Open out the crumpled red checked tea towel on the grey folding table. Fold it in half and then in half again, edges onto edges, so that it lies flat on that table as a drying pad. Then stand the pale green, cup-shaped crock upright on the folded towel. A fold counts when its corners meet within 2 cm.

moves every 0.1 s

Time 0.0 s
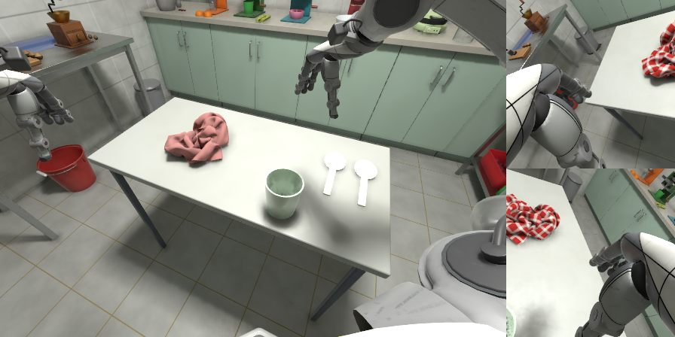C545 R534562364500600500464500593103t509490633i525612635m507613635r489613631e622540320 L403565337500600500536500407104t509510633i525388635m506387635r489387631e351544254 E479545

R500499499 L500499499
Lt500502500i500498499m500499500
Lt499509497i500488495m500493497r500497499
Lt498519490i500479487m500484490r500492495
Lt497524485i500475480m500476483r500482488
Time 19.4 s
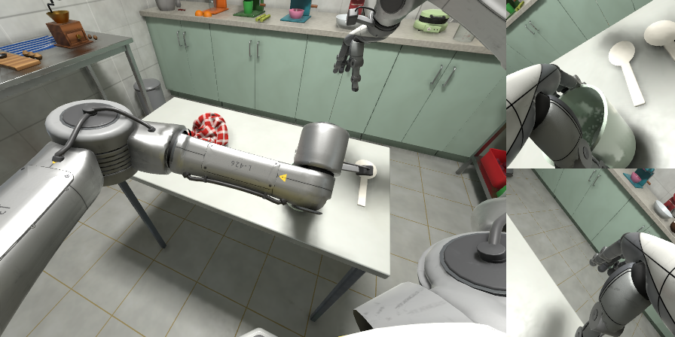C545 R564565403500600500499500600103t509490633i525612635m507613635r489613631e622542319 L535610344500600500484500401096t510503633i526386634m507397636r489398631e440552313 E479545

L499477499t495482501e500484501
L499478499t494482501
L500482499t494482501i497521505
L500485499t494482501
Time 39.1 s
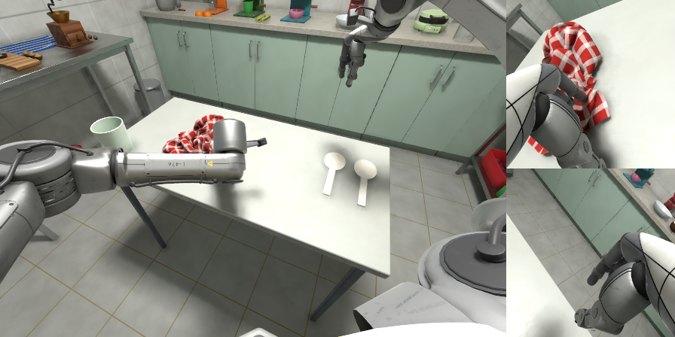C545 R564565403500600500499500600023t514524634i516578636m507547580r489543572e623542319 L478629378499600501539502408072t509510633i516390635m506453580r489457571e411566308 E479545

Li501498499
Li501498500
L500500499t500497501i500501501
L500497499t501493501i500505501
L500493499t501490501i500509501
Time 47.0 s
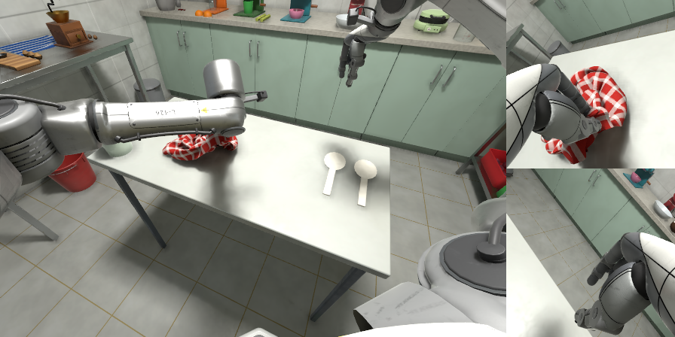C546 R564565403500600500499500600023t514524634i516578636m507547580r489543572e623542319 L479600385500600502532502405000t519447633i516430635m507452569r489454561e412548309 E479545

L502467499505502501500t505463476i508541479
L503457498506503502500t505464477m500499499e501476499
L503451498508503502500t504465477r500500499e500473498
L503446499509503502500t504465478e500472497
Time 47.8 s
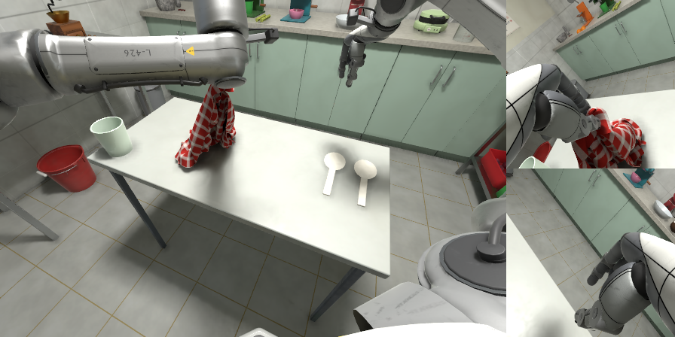C545 R564566403500600500498500600023t514524634i516578636m507547580r489543572e622542319 L482558386495597525522526406000t519445632i516429635m507451568r489454560e411527306 E479545

L504443499509503503500t504466478
L504444499509503502500t504466478e506474494
L504443499509504502500t504466478e505475493
L503443498509504501500t504466478e505475492
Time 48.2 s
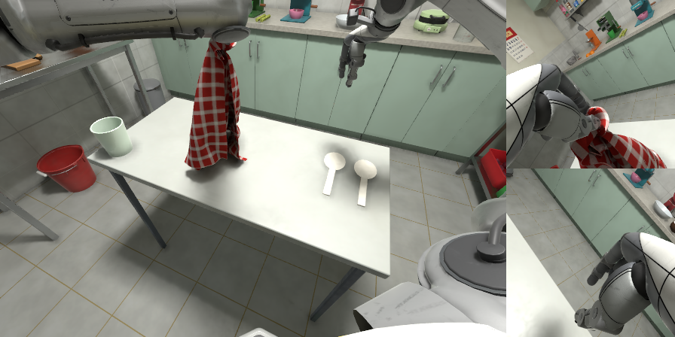C545 R564565403500600500499500600023t514524634i516578636m507547580r489543572e622542319 L484534387494592538516538409000t520445632i516429635m507451568r489454560e412516303 E479545

L504444498509504501500t504466478e505477492
L504444499509504501500t504466478e506478492
L504444499509504501500t504466478e507480493
L504444498510504500500t504466478e507481493
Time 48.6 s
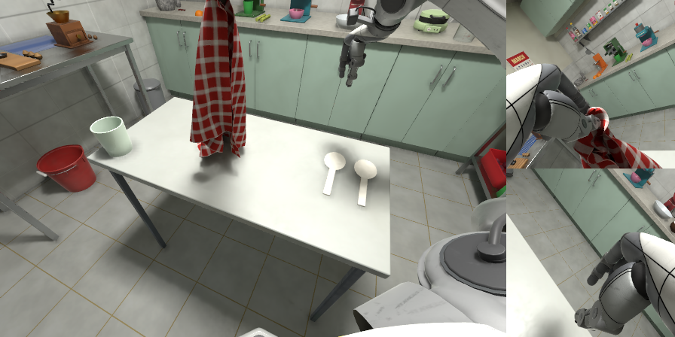C545 R564565403500600500499500600023t514524634i516578636m507547580r489543572e622542319 L486511387495587549510549414000t520445632i516429635m507451568r489454560e414506299 E479545

L503444498510504500500t504466478e507481492
L503444498510504500500t504466478e509482493
L504443498510504500500t504466478e510483493
L504445499510503500500t504466478e512484494
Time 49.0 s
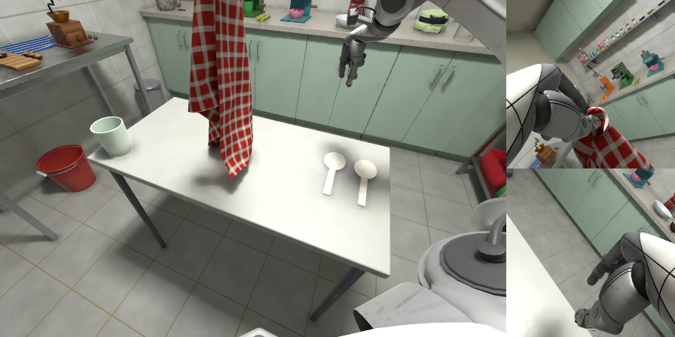C545 R564565403500600500499500600023t514524634i516578636m507547580r489543572e622542319 L488487388498580560505561421000t520445632i516429635m507451568r489454560e417497296 E479545

L504445499510503500500t504466478e513484493
L504444498510504501500t504466478e514484493
L503444498510504501500t504466478e515485493
L503445499510504500500t504467478e516487494
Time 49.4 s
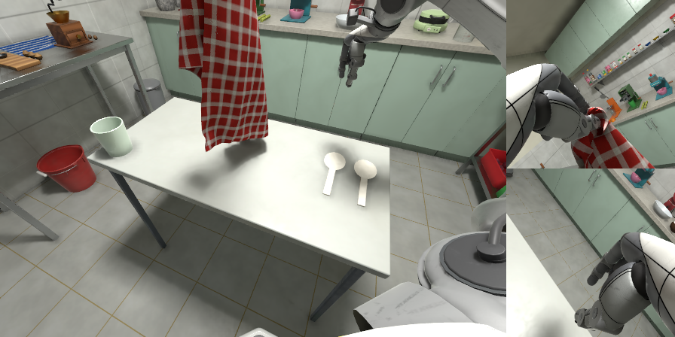C545 R564565403500600500499500600023t514524634i516578636m507547580r489543572e622542319 L490464389500571570501570429000t520444632i516428635m507451568r489454560e423490292 E479545

L503445499510504500500t504467478e519487494
L504445498510504500500t504467478e521487494
L503448498510504500500t504467478e522488494
L503453498509503500500t504467478
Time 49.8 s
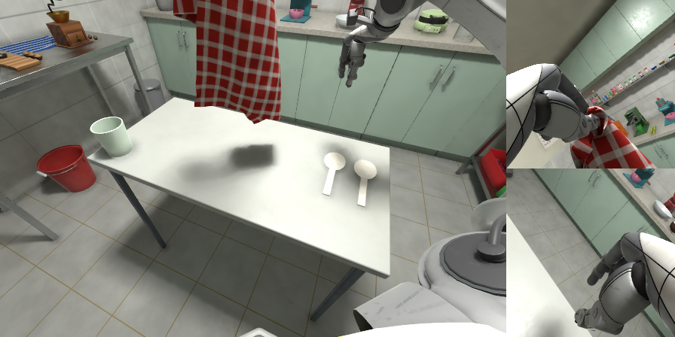C545 R564566403500600500499500600023t514524634i516578636m507547580r489543572e622542319 L492441389504562578497578438000t520444631i516428635m507451568r489454560e431483288 E479545

L502464498507502500500t504467478
L501474498505502500500t504467478
L500486499t504467478
Lt504467478
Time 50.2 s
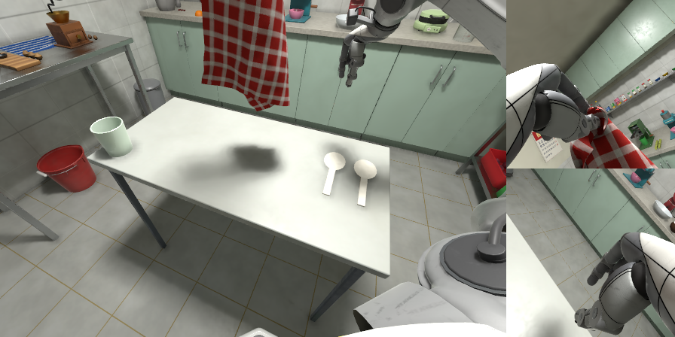C545 R564565403500600500499500600023t514524634i516578636m507547580r489543572e622542319 L493432390506558581495581442000t520444631i516428635m507451568r489454560e438481286 E479545

Lt504467478
L498500498502500500500t504467478
Lt504468478
Lt504468478
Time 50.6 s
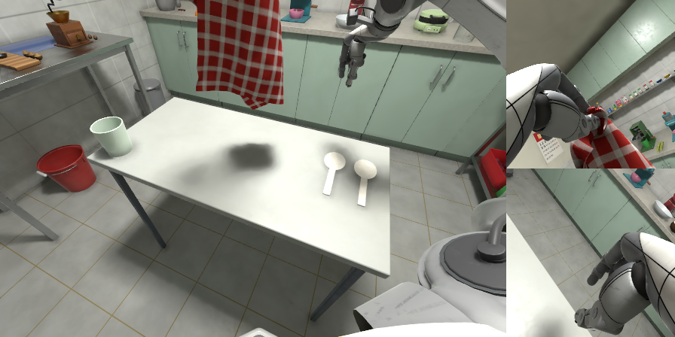C545 R564565403500600500498500600023t514524634i516578636m507547580r489543572e622542319 L493432390506557582496582443000t520443631i516428635m507451568r489454560e437481287 E479545

L500499497t504468478
L500499497t504468479
L500499496t504468479
Lt504468479
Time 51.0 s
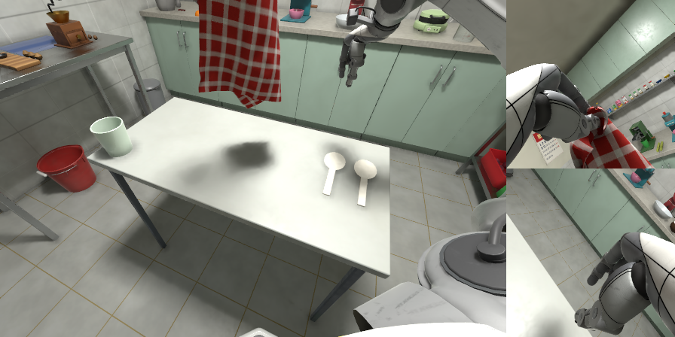C545 R564565403500600500499500600023t514524634i516578636m507547580r489543572e622542319 L493432389506557582495582443000t520443631i516428635m507451568r489454560e437481287 E479545

Lt504468479
Lt504468479
Lt504468479
L499499497t504468479
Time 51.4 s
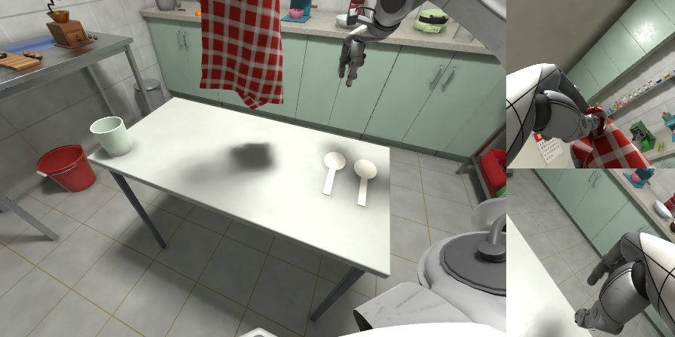C545 R564565403500600500499500600023t514524634i516578636m507547580r489543572e622542319 L493432389506557582496582443000t520443631i516428635m507451568r489454560e437481287 E479545

Lt504468479
Lt504468479 E500497
Lt504468479 E500479
Lt504468479 E500448
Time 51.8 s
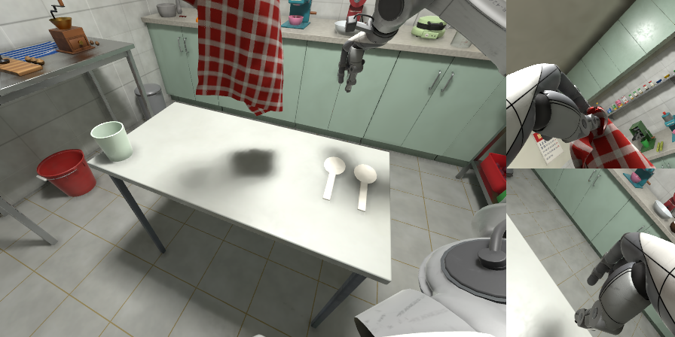C543 R564566403500600500499500600023t514524634i516578636m507547580r489543572e622543319 L493433389506557582496582443000t520443631i516428635m507451568r489454560e436482286 E479543

Lt504468479 E500416
Lt504468479 E500395
Lt504468479 E500394
Lt504468479 E500413
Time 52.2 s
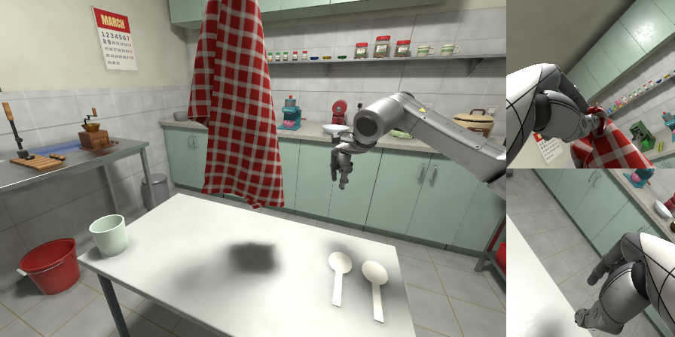C520 R565575401500600500499500600023t514524634i516578636m507547580r489543572e623552316 L493442387506557582495582443000t520443631i516428635m507451568r489454560e437491285 E479519

Lt504468479
Lt504468479
Lt504468479
Lt504468479
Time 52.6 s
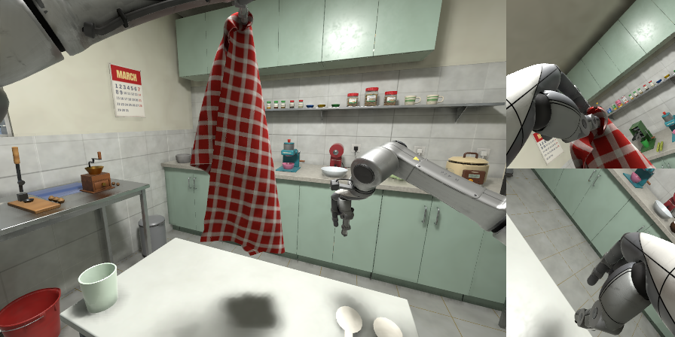C512 R565578401500600500499500600023t514524634i516578636m507547580r489543572e623555317 L493445387506557582495582443000t520443631i516428635m507451568r489454560e437494285 E479512

Lt504468479
Lt504468479
Lt504468479
Lt504468479
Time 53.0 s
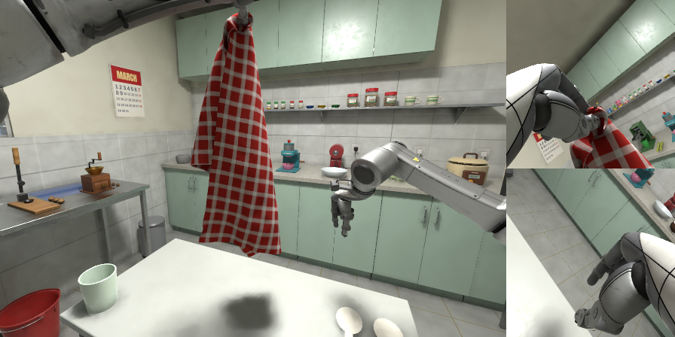C512 R565578401500600500499500600023t514524634i516578636m507547580r489543572e623555317 L493445387506557582495582443000t520443631i516428635m507451568r489454560e437494285 E479512

Lt504468479
Lt504468479
Lt504468479
Lt504468479
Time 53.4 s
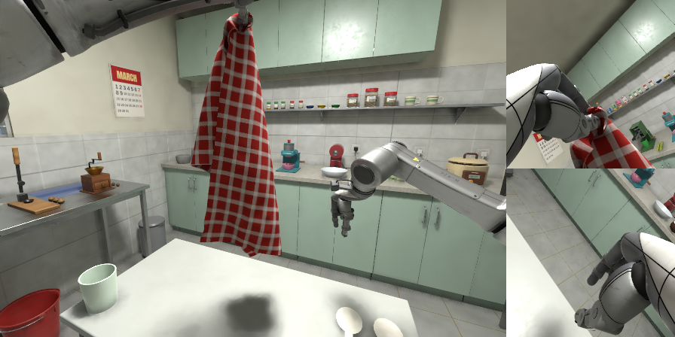C512 R565578401500600500499500600023t514524634i516578636m507547580r489543572e623555317 L493445387506557582495582443000t520443631i516428635m507451568r489454560e437494285 E479512

Lt504468479
Lt504468479
Lt504468479
Lt504468479
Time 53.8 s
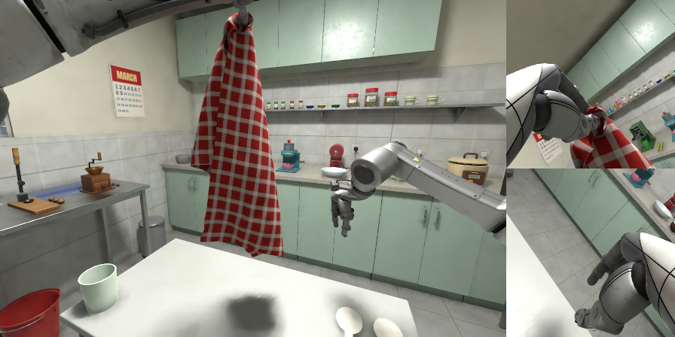C512 R565578401500600500499500600023t514524634i516578636m507547580r489543572e623555317 L493445387506557582495582443000t520443631i516428635m507451568r489454560e437494285 E479512

Lt504468479
Lt504468479
Lt504468479
Lt504468479
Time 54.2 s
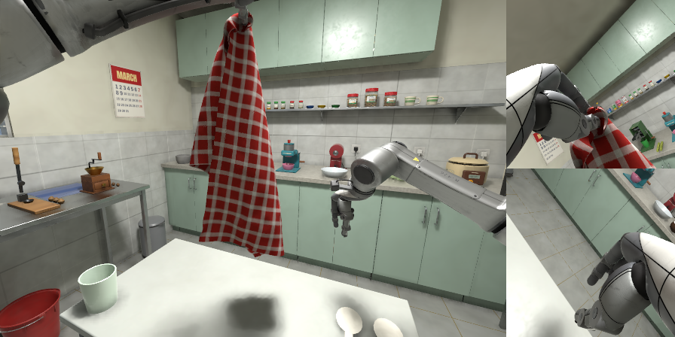C512 R565578401500600500499500600023t514524634i516578636m507547580r489543572e623555317 L493445387506557582495582443000t520443631i516428635m507451568r489454560e437494285 E479512

Lt504468479
Lt504468479
Lt504468479 E500502
Lt504468479 E500519
Lt504468479 E500547
Lt504468479 E500578
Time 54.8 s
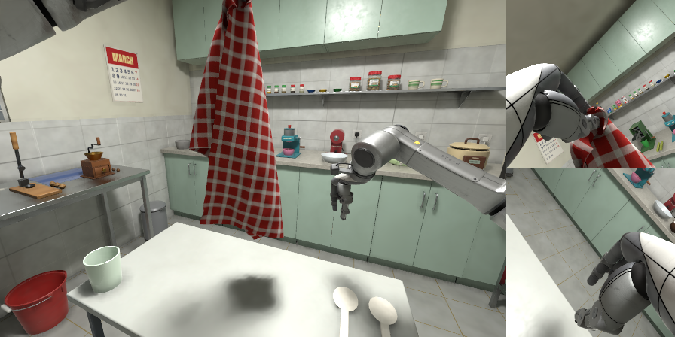C518 R565576401500600500499500600023t514524634i516578636m507547580r489543572e623553316 L493443387506557582495582443000t520443631i516428635m507451568r489454560e437492285 E479517

Lt504468479 E500595
Lt504468479 E500590
Lt504468479 E500564
Lt504468479
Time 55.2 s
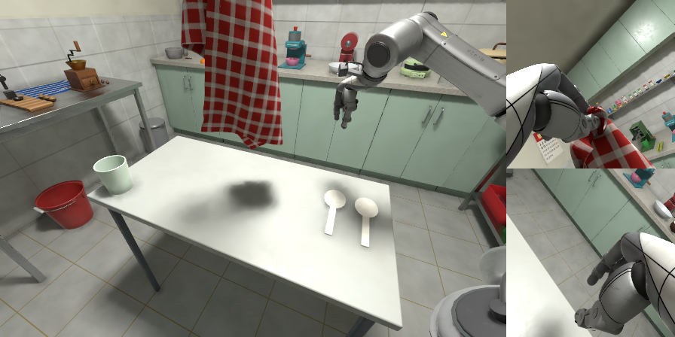C538 R564568402500600500499500600023t514524634i516578636m507547580r489543572e622545318 L493435388506557582495582443000t520443631i516428635m507451568r489454560e436484286 E479537

Lt504468479
Lt504468479
Lt504468479
Lt504468479
Lt504468479
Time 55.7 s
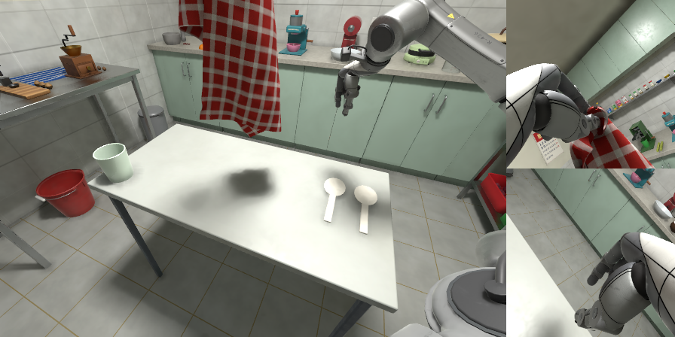C539 R564568402500600500499500600023t514524634i516578636m507547580r489543572e622545318 L493434388506557582495582443000t520443631i516428635m507451568r489454560e436483286 E479539

Lt504468479
Lt504468479
L499500498500501500500t504468479
L500500497500503500500t504468479
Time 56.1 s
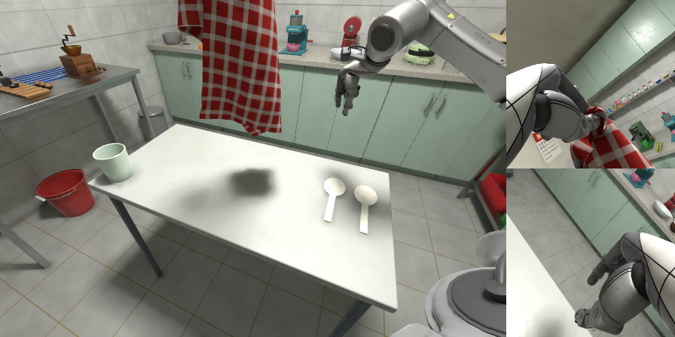C539 R564568402500600500499500600023t514524634i516578636m507547580r489543572e622545318 L493435388507557582495582443000t520443631i516428635m507451568r489454560e436483286 E479539

L501501496501506499500t504468479
L503502495501511499500t504468479
L504504495502515498500t504468479
L505505494502518498500t504468479
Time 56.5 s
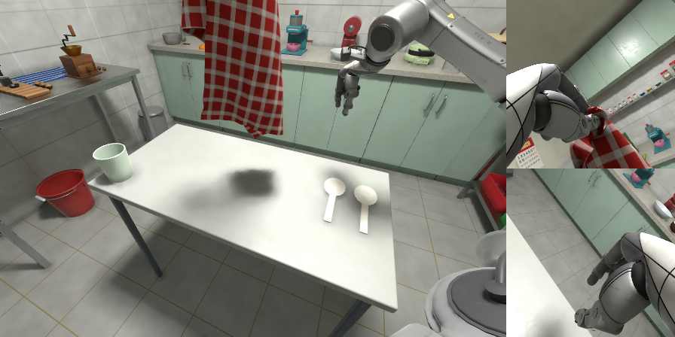C539 R564568402500600500499500600023t514524634i516578636m507547580r489543572e622545318 L495436387521555581487584446000t520443631i516428635m507451568r489454560e430486287 E479539

L506506494502519498500t504468479
L507505494503519498500t504468479e483512507
L507505494503520498500t504468479
L507506495502520498500t504468479
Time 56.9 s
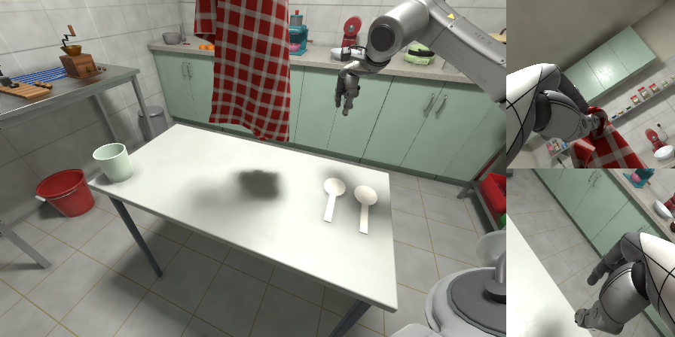C539 R564568402500600500499500600023t514524634i516578636m507547580r489543572e623545318 L500439385544552574475586454000t520443631i516428635m507451568r489454560e422491290 E479539

L506506495502520498500t504468479
L506505495502520498500t504468479
L506505495503519498500t504468479
L507505495503519497500t504468479
